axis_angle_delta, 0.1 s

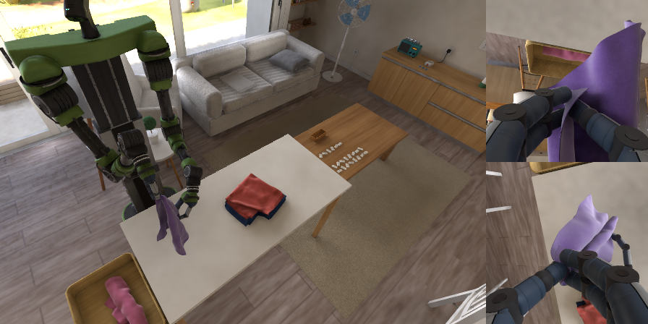R 579 -75 1273, 31 -2 -95, -95 7 -31, 0, tips 0 -8 146, 12 2 147, -12 3 148. L 547 -13 990, 13 -81 -58, 99 16 0, 0, tips 0 7 146, 12 -4 148, -12 -3 147. Base. Camera 1217 -205 2140, -49 45 -75, 62 78 5

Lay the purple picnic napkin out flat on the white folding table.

right position: 0.0 0.0 0.0; thumb: 0.0 1.7 -0.8; index: 0.0 -1.3 -0.6; middle: 0.0 -1.4 -0.7
left thumb: 0.0 -1.7 -0.9; index: 0.0 1.6 -0.8; middle: 0.0 1.3 -0.6
base: 0.0 0.0 0.0
